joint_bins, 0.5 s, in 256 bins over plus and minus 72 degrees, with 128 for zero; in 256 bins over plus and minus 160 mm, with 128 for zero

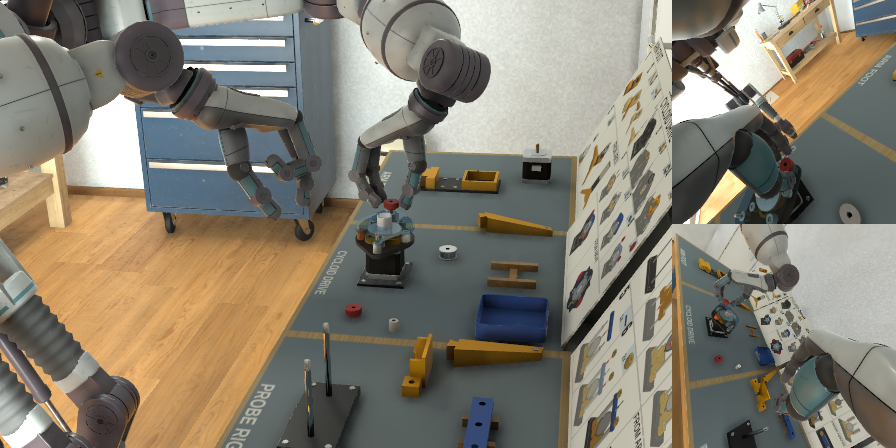R joints 85 85 -47 130 77 -52 3, 618 -334 254, 32 -7 -95, 73 65 19, 10, tips 21 36 153, 24 79 155, 9 55 93. L joints 123 22 -105 81 123 -105 -137, 683 57 116, -1 -3 -100, 97 -25 0, 27, tips 21 -34 153, 34 -82 155, 9 -82 154. Torso joints 442. Base. Camera 950 -1467 691, -21 90 -37, 98 22 -4

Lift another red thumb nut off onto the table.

128 128 128 128 128 128 128 23 128 128 128 128 128 128 128 128 128 135 123 119 135 116 125 94 34 128 124 128 128 133 129 128 132 128 127 128 128 128
